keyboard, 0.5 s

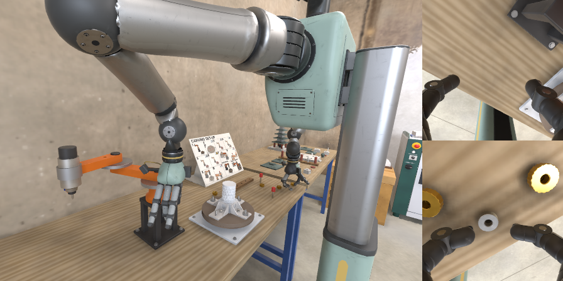R 492 475 1108, 9 100 3, 93 -9 35, 35, tips 0 -27 129, 23 102 129, 0 25 130, -23 100 131. L -103 316 551, 0 100 0, 14 0 99, 74, tips 0 47 145, 23 -101 131, 0 -45 146, -23 -101 131. Base. Camera 496, 1 19 98, 100 -4 0

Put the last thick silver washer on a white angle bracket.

R> a1 f13 s1
